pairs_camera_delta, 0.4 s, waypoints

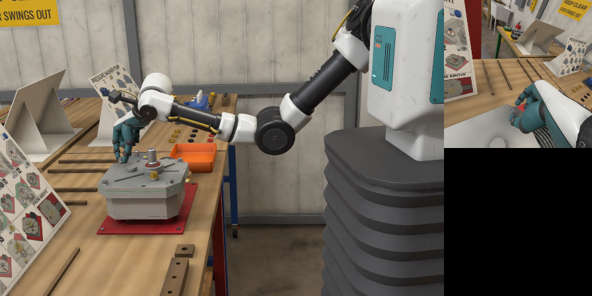R -272 23 1269, -16 97 17, -63 -23 75, 11, tips 15 28 124, 16 66 125, 6 44 74, -10 40 66, -21 40 59. Base. Camera 1442, -4 -94 -32

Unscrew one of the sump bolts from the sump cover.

position x=+0 y=+2 z=-2 rotation rx=-0.6 ry=+43.5 rz=+24.1 grip=+1 thumb thumb_x=+0 thumb_y=+1 thumb_z=+0 index index_x=+0 index_y=+0 index_z=+0 middle middle_x=+0 middle_y=+0 middle_z=+0 little little_x=+0 little_y=+0 little_z=+0 | base forward=+0 left=+0 turn_left=+0.1
